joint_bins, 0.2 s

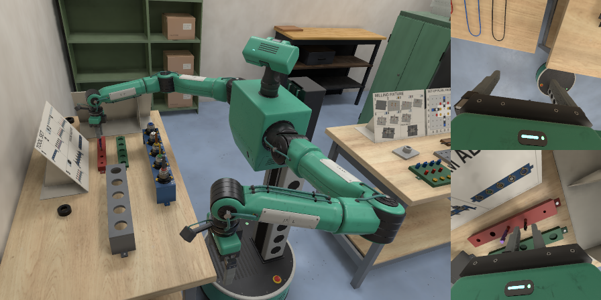R joints 81 47 -88 56 -92 83 -156, 725 -490 91, 0 0 -100, -27 -96 0, 25. L joints 9 99 3 108 102 -98 18, 437 548 306, 0 0 -100, 0 -100 0, 110. Torso joints 631. Base. Camera 640 979 960, -33 -76 -56, -94 34 9

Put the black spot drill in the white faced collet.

123 126 128 124 128 123 126 58 129 128 128 128 128 128 128 255 128 128 128 128
